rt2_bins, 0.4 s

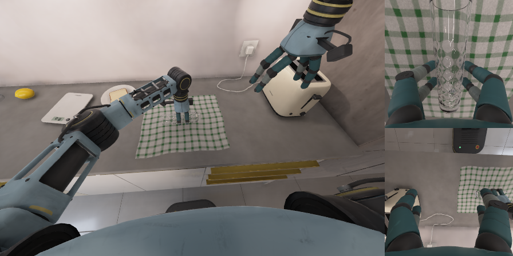R 399 -282 315, 0 0 -100, 0 100 0, 112, tips 19 -66 131, 19 66 131, -19 66 131, -19 -66 131. L 528 -8 34, 1 0 -100, 100 0 1, 45, tips 18 32 131, 19 -29 131, -19 -29 131, -19 32 131. Base. Camera 125 -10 536, 56 -6 -83, -11 -99 0

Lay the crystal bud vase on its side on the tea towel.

0 128 128 128 128 128 128 0 128 128 128 128 128 128 128 128 128 128 128 128 128 128 126 128 128 128 186 128 128 128 128 128 128 128 128 128 128 128 128 128 128 128
